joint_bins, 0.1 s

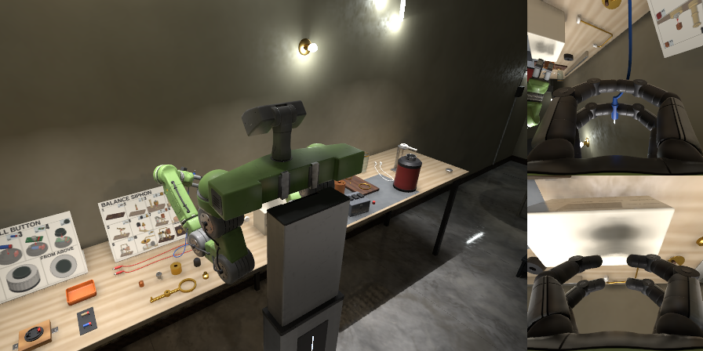R joints 16 -13 79 60 125 147 17, 529 -310 215, 26 0 -97, 0 100 0, 30, tips 18 -23 130, 18 22 130, -18 22 130, -18 -22 130. L joints 10 -20 97 55 81 -111 -98, 586 103 382, 57 -62 -54, 77 63 8, 0, tips 19 6 130, 18 -3 130, -18 -10 129, -18 10 129. Torso joints 737. Base. Camera -718 546 1085, 75 -48 -45, -54 -84 -1

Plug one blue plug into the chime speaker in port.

128 128 128 128 128 128 128 59 128 128 128 128 128 128 128 128 128 128 128 128 134 135 128 127 135 134 131 1 128 128 128 128 128 128 128 128 128 128 128 128 128 128 128 128
